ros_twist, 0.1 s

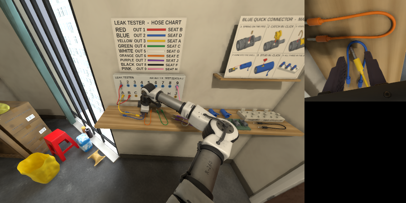R 822 28 912, 31 19 -93, -95 6 -31, 32. Base. Camera 259 -5 1365, 84 -5 -54, -6 -100 0

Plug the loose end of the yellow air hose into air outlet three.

twist: {linear: {x: 0.000, y: 0.077, z: -0.034}, angular: {x: -0.83, y: -0.46, z: 0.02}}
gripper: {position: 0.032}
cmd_vel: {linear: {x: 0.000, y: 0.000}, angular: {z: 0.00}}
